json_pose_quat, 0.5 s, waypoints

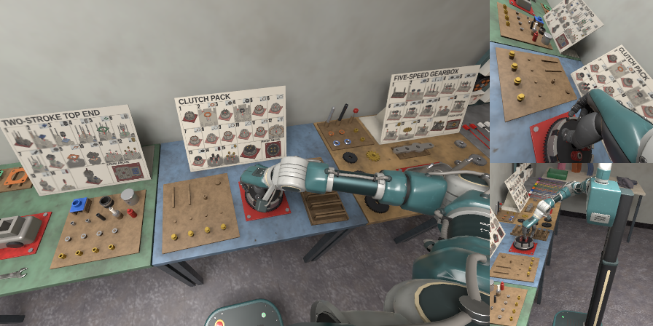R 447 -104 923, 3 0 -100, 76 65 2, 14, tips 15 26 125, 15 67 126, 7 43 74, -10 40 66, -21 39 60. Base. Head -11 53. Camera 125 -19 1528, 59 -11 -80, -19 -98 0
{"arm": {"position": [0.447, -0.104, 0.923], "rotation": [0.013, 0.415, 0.910, 0.004], "gripper": 0.014, "thumb": [0.015, 0.026, 0.125], "index": [0.015, 0.067, 0.126], "middle": [0.007, 0.043, 0.074], "ring": [-0.010, 0.040, 0.066], "little": [-0.021, 0.039, 0.060]}, "base": [0.000, 0.000, 0.000], "head": [-0.192, 0.924]}

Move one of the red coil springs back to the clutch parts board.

{"arm": {"position": [0.468, -0.142, 0.916], "rotation": [0.003, 0.389, 0.921, 0.003], "middle": [0.007, 0.043, 0.073], "little": [-0.021, 0.039, 0.059]}, "base": [0.000, 0.000, 0.001]}
